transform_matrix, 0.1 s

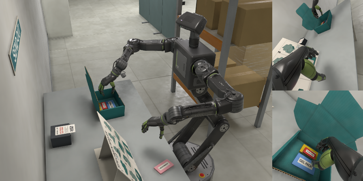R 590 -71 131, 3 -1 -100, 100 8 3, 46, tips 15 16 124, 21 77 126, 4 77 126, -13 77 122, -28 79 110. L 418 399 128, 11 -4 -99, -64 76 -10, 77, tips 15 -1 125, 21 -93 126, 4 -93 125, -13 -93 121, -27 -92 108. Base. Camera 802 1486 1119, -22 -82 -53, -96 26 -1
right matrix: -0.085 0.996 0.030 0.590 0.996 0.085 -0.007 -0.071 -0.010 0.029 -1.000 0.131; gripper: 0.046; thumb: 0.015 0.016 0.124; index: 0.021 0.077 0.126; middle: 0.004 0.077 0.126; ring: -0.013 0.077 0.122; little: -0.028 0.079 0.110
left matrix: -0.758 -0.643 0.115 0.418 -0.650 0.759 -0.040 0.399 -0.062 -0.105 -0.993 0.128; gripper: 0.077; thumb: 0.015 -0.001 0.125; index: 0.021 -0.093 0.126; middle: 0.004 -0.093 0.125; ring: -0.013 -0.093 0.121; little: -0.027 -0.092 0.108
base: 0.000 0.000 0.000

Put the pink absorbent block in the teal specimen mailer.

right matrix: -0.085 0.996 0.028 0.590 0.996 0.086 -0.007 -0.070 -0.009 0.027 -1.000 0.131; thumb: 0.015 0.016 0.125; index: 0.021 0.078 0.126; ring: -0.013 0.078 0.122; little: -0.028 0.080 0.110
left matrix: -0.831 -0.551 0.078 0.414 -0.555 0.831 -0.037 0.449 -0.044 -0.074 -0.996 0.114; gripper: 0.078; thumb: 0.015 0.000 0.125; index: 0.021 -0.094 0.126; ring: -0.013 -0.095 0.121; little: -0.027 -0.095 0.107
